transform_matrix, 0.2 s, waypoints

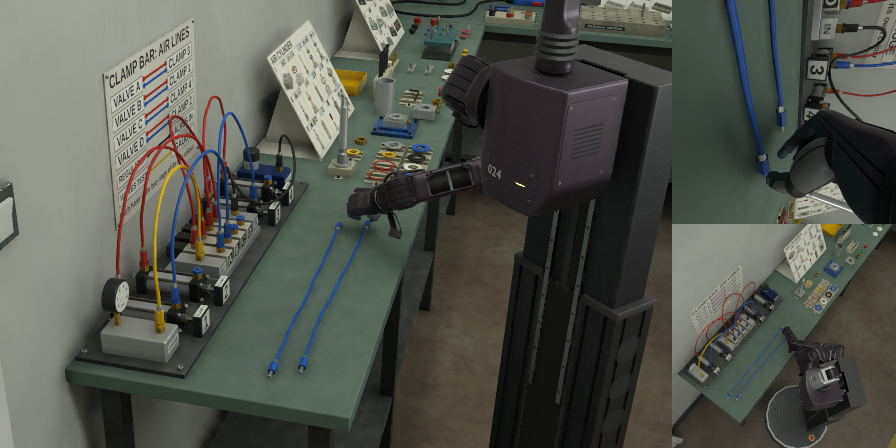R 47 -497 26, -54 -52 -67, 71 -71 -2, 10, tips 12 23 104, 13 55 106, 5 37 62, -8 34 55, -18 32 50. Base. Camera 1131 990 924, -50 -74 -45, -84 55 3
matrix: 0.460 0.706 -0.539 0.047 0.483 -0.708 -0.515 -0.497 -0.745 -0.024 -0.666 0.026; gripper: 0.010; thumb: 0.012 0.023 0.104; index: 0.013 0.055 0.106; middle: 0.005 0.037 0.062; ring: -0.008 0.034 0.055; little: -0.018 0.032 0.050
base: 0.000 0.000 0.000

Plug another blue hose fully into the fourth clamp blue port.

matrix: 0.473 0.687 -0.552 0.047 0.471 -0.726 -0.500 -0.495 -0.745 -0.024 -0.667 0.013; thumb: 0.012 0.023 0.105; index: 0.012 0.055 0.106; ring: -0.008 0.034 0.054; little: -0.018 0.033 0.050
